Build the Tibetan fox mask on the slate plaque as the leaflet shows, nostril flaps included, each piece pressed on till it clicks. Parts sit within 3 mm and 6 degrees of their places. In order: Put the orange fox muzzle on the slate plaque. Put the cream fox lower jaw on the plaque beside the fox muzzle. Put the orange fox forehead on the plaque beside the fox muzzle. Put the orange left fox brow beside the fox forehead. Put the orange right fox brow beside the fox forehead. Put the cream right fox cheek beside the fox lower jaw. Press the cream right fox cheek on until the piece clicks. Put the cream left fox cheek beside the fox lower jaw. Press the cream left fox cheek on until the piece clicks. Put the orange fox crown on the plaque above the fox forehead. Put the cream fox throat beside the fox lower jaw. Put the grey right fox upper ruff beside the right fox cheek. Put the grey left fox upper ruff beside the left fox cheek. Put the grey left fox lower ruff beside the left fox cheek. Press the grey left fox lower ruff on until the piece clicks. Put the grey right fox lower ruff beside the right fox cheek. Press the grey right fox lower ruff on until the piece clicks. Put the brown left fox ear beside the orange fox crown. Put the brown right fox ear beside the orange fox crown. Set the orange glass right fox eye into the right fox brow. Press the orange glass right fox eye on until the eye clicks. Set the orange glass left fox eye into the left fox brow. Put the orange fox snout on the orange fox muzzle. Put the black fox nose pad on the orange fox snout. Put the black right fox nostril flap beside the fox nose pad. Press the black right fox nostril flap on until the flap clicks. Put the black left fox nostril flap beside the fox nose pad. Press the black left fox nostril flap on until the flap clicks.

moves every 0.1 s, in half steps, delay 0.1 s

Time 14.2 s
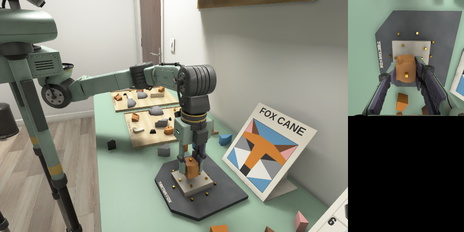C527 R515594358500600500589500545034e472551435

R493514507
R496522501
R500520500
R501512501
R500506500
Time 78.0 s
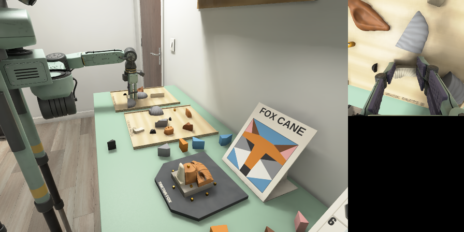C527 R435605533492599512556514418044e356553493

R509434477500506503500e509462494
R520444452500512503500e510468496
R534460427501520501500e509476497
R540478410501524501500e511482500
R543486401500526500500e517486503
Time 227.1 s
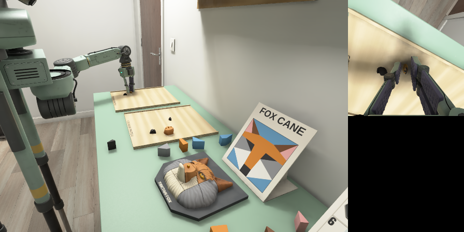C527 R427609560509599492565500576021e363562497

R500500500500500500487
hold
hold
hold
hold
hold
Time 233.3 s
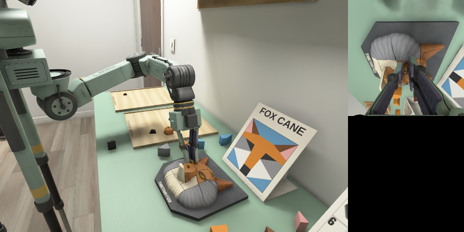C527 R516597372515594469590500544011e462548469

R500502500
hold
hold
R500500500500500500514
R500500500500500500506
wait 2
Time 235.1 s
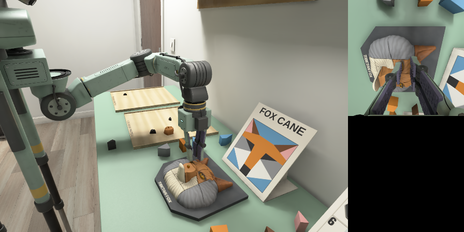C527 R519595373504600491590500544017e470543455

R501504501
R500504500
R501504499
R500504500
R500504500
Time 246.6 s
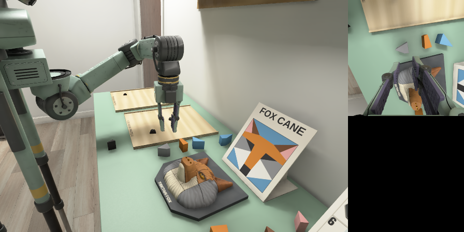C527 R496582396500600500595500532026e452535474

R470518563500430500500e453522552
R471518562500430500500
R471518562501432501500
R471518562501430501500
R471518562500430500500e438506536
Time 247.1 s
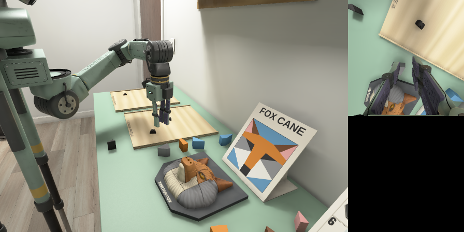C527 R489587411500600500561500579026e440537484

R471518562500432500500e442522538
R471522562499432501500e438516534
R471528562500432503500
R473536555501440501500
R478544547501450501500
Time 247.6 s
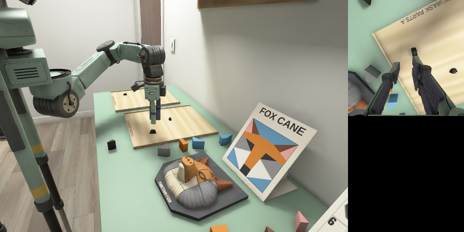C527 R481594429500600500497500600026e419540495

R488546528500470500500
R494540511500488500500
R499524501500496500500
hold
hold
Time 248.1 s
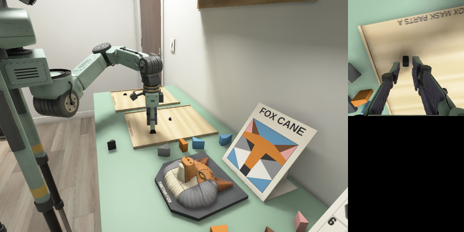C527 R479602433500600500482500598026e415543497

hold
R499510499e499496499
R499522499501500499500
R500526500
R500524500
R500514500
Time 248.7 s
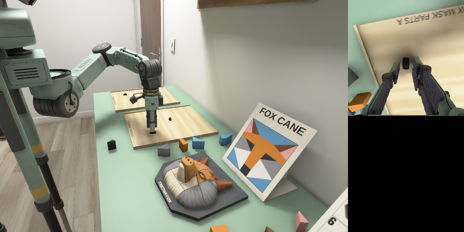C527 R479606433500600500482500598026e415543497

R500506500
hold
hold
R500500500500500500482
hold
hold
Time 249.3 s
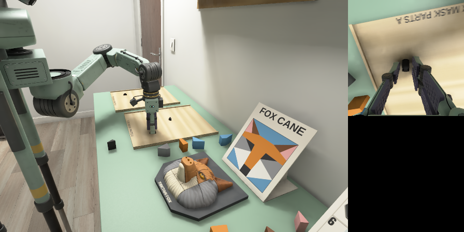C527 R479608433500600500482500598026e416544497

hold
hold
hold
hold
hold
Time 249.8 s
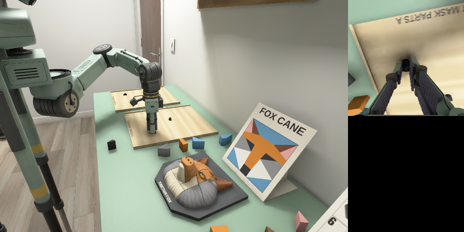C527 R479608433500600500482500598014e416544497

R501476499500502500500
R503452492500508500500
R513438473500528500500
R523438455500550500500e551480478
R529446441501564501500
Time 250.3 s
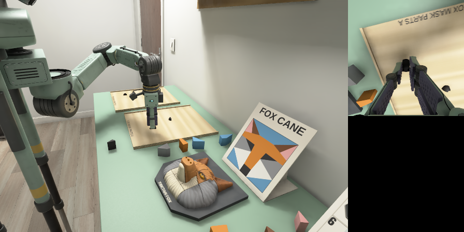C527 R480600431501600500491500600014e418542496

R529456438501570501500
R530466434500574500500
R532474435500572500500e575508465
R532478435500570500500e571504461
R530480437500570500500e568506458
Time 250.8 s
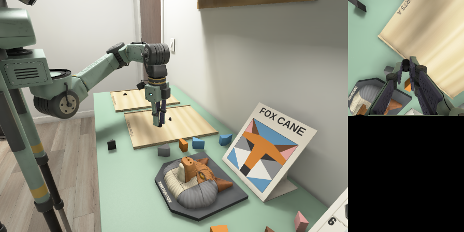C527 R489588412500600501558499582014e441541485

R530480434500572500500e568508455
R530482437500570500500e564506451
R529480435499572499500e561508448
R529480435499572499500e557510447
R529480435500572500500e556508442
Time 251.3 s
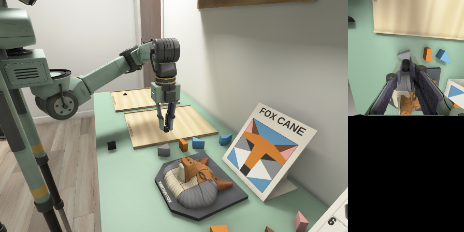C527 R496583397500600501594500535014e455543474

R530480437500572500500e550500440
R530480437500572500500e536480442
R532480435499572499500e532478441
R530480434499570499500e534492438
R530482437499570499500e537504435
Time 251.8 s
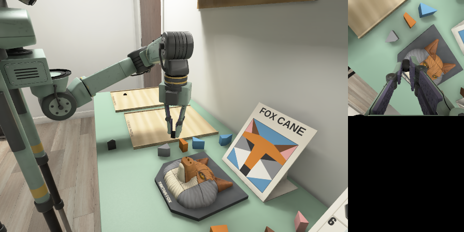C527 R504577379500600501595500469014e468541458

R530484437499572499500e536508434
R529488438500570500500e532506432
R526502444500562500500e527512439
R522514451499554499500e516502456
R513526470499534499500e503494483
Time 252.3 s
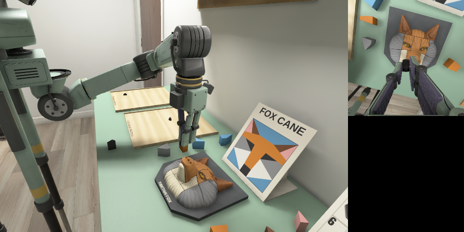C527 R511574363499600500559501419014e477543440

R507530487499516499500e500496497
R503522497499506499500
R501510499
hold
hold
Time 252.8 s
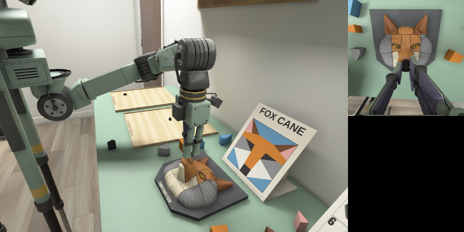C527 R514580359500600500544500410014e477543438

R501506501
R501512501
R501514501
R500510500
R500506500
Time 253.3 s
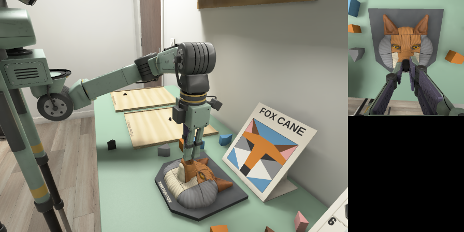C527 R514582359500600500545500411014e478544439

R500506500
R500506500
R500506500
hold
hold
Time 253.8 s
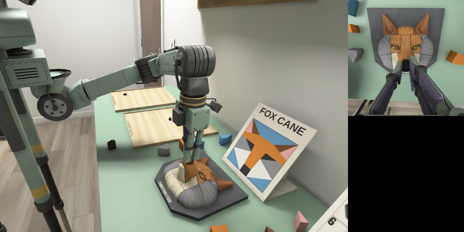C527 R514584359500600500545500411014e478545439

hold
R500502500
R500504500
R500506500
R500506500
R500506500
hold
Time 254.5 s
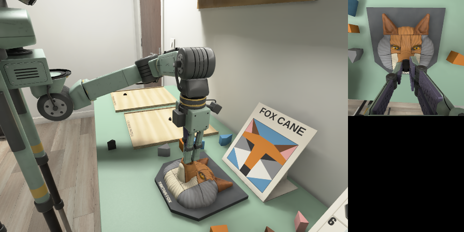C527 R514584359500600500545500411014e478545439

hold
R500502500
R500500500500500500514
R500500500500500500506
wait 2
R500496500
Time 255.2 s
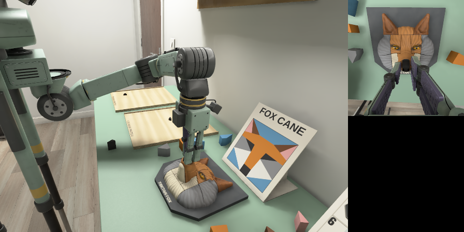C527 R514584359500600500545500411020e478545439

R499476501
R499456507e493474496
R494450528500502500500e486472514
R491456554500504500511e479480538
R487478581500504500500e474496565
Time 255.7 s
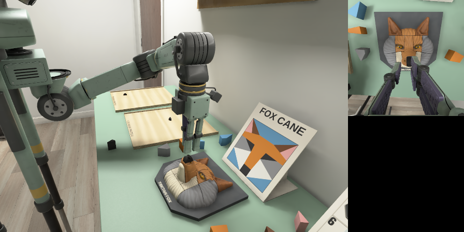C527 R513576363500600500544500410020e476541440

R485498596501504501500e468508579
R484514603501506501500e460514587
R482520607501506501500e444498592
R482522607501506501500e439498589
R482522610501506501500e439510583
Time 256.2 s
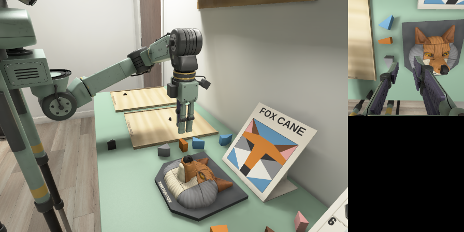C527 R508577392501600500539500408031e463541466

R482524607500506503500e439522577
R484524606501506501500e429502570
R481524609500506500500e422498566
R481522606500506500500e429514559
R482524610501506501500e423508553
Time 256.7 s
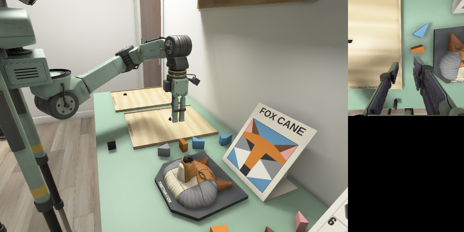C527 R504583418500600500534500406031e448543482

R484522606501506501500e422496543
R482520607501506501500e425506541
R482522607500506500500e433524538
R482528607500504500500e433528535
R482530602503504500500e431502524
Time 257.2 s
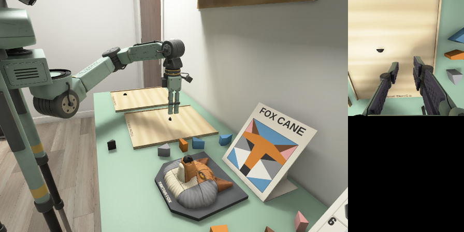C527 R500589447500600499529499404031e428547494

R484538589503506500500e440498517
R490546569e459516515
R494550542500502500500e476526513
R497544517e490520507
R500524503
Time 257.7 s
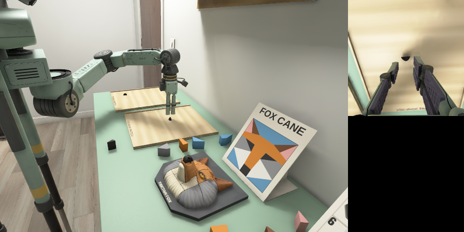C527 R496602465500600500526500403031e414552500

R500508500
hold
hold
R501512499
R503524497500498500500
R501530499
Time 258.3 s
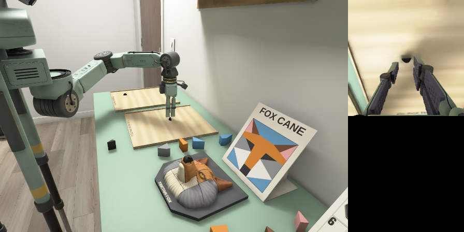C527 R497604465500600500526500403031e414553500

R500526500
R500516500
R500508500
hold
hold
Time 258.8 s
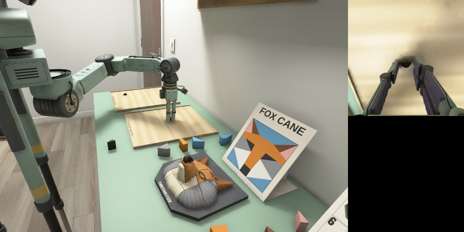C527 R497609465500600500527500404031e414556500

R500500500500500500487
hold
hold
hold
hold
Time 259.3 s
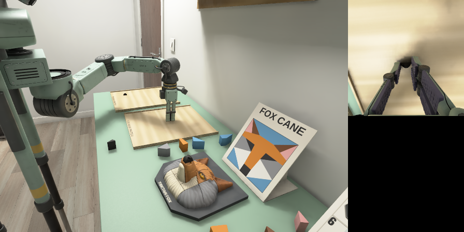C527 R497609465500600500527500404022e414556500

hold
R500476497
R500452492500496500500e504470493
R504442470500486497500e511460489
R510444445503476494500e523456483
R515454421504468493500e537454478
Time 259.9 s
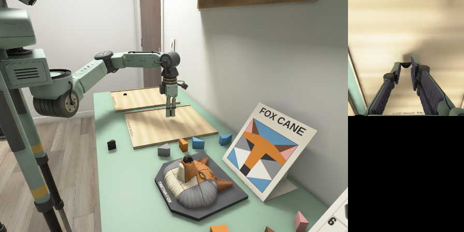C527 R497601462501600500531500405022e415551499

R518462404504462493500e550452471
R519468397504456493500e557448464
R519472400504456493500e561456459
R519474400504456493500e574478458
R518474398504456493500e580486452
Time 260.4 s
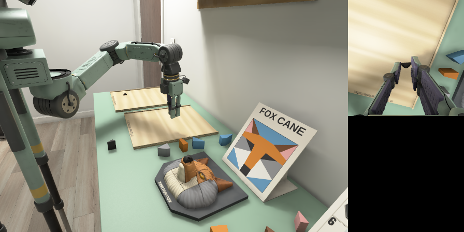C527 R502591437506600507562501422022e429538491

R519474397506456494500e587490443
R519472397509456494500e585478430
R519472397509456494500e578468417
R518472398509456494500e580480413
R516474400509456497500e574486407
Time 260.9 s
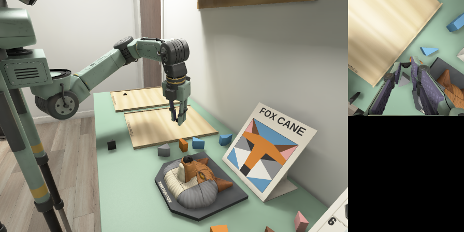C527 R507583407506598517590502457022e455532469

R519474397509456497500e566476396
R518474398509456497500e552470390
R518472395509456497500e545474386
R518474398507456499500e539482383
R519474397508456500500e535490376
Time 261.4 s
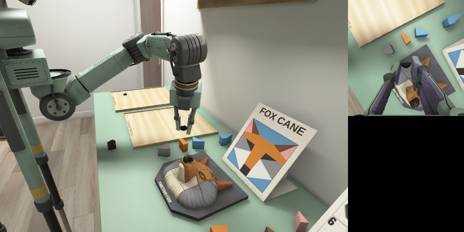C527 R511576383500597526600502492022e467527445

R516482403508458500500e529502379
R515494407508460500500e523514384
R513514422506468500500e519522405
R510532439504476501500
R506540469503486500500
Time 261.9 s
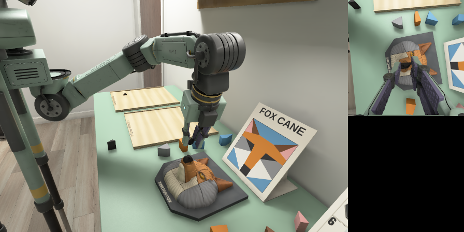C527 R515573357488594531595503530022e475529414

R501540490
R500524500
hold
hold
R499512501
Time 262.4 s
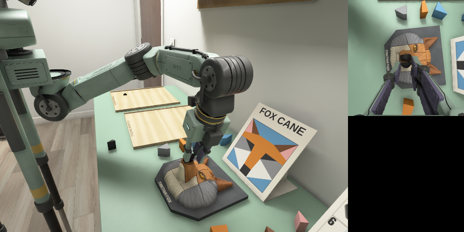C527 R516581353486594531593502536022e477533410

R499520504
R499520504
R499510501
R500506500
R500506500
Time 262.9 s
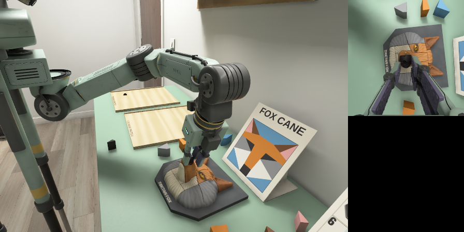C527 R516584354486594531594502535022e478534411

R500506500
R500504500
hold
hold
hold
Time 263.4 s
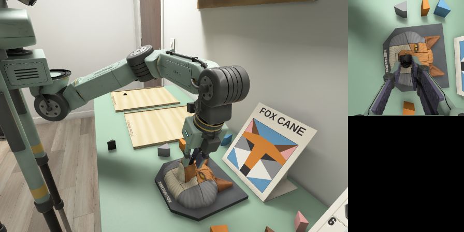C527 R516585354486594531594502535022e478535412

R500500500500500500515
R500500500500500500506
hold
hold
R500496500
R500486500e494488500
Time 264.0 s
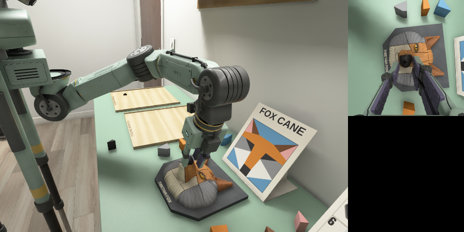C527 R516585354486594531594502535028e478535412

R501482501e494486497
R504484501
R511490503
R521496504
R523502506
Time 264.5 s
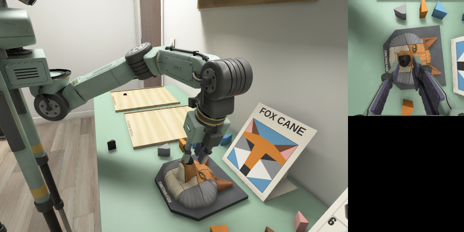C527 R517582354486594531594502535028e477534410

R520506506
R514506503
R506508500
R501510501
R500510500
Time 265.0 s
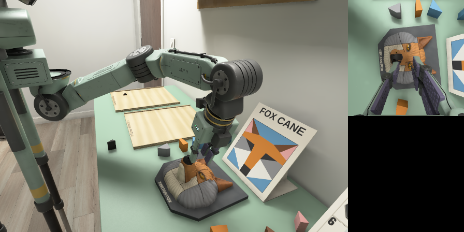C527 R521583355486594531593503535028e478535409

R500506500
hold
hold
hold
R500482503499500499500
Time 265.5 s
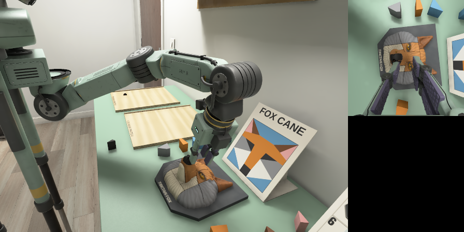C527 R521584355485594531593503535028e478535409

R497458508e489476506
R487446527e483464525
R474454548499500499500e481462555
R463474573496498499500e478464589
R454490590496498499503e470470614
